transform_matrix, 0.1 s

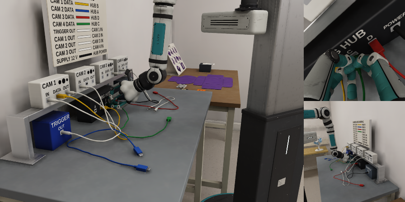R 331 564 59, 61 59 -53, -39 -37 -85, 14, tips 0 -11 142, 6 -1 140, 14 10 143, -14 9 143, -6 -1 141. Base. Camera -751 934 401, 85 -45 -29, -47 -88 0
matrix: 0.692 -0.389 0.609 0.331 -0.722 -0.367 0.586 0.564 -0.005 -0.845 -0.534 0.059; gripper: 0.014; thumb: 0.000 -0.011 0.142; index: 0.006 -0.001 0.140; middle: 0.014 0.010 0.143; ring: -0.014 0.009 0.143; little: -0.006 -0.001 0.141
base: 0.000 0.000 0.000

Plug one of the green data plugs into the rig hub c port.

matrix: 0.693 -0.388 0.608 0.334 -0.721 -0.366 0.588 0.569 -0.005 -0.846 -0.533 0.059; gripper: 0.000; thumb: 0.000 -0.004 0.138; index: -0.003 0.001 0.134; middle: 0.000 0.000 0.134; ring: 0.000 0.000 0.135; little: 0.004 0.001 0.134
